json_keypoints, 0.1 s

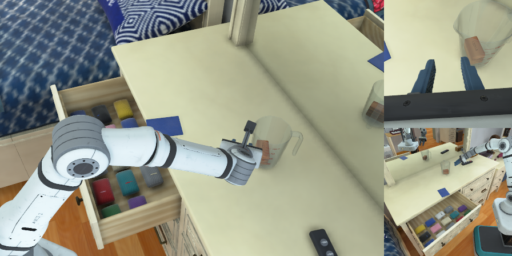R 565 -428 439, 80 9 -60, 11 -99 -1, 38. Camera -161 -495 1310, 63 19 -75, 36 -93 6
{"arm": {"points": [469.6, -438.7, 510.2, 562.3, -399.0, 438.9, 568.6, -456.6, 438.6]}}

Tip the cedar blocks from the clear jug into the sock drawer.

{"arm": {"points": [470.6, -493.3, 490.7, 569.4, -453.4, 429.2, 576.2, -507.0, 429.1]}}
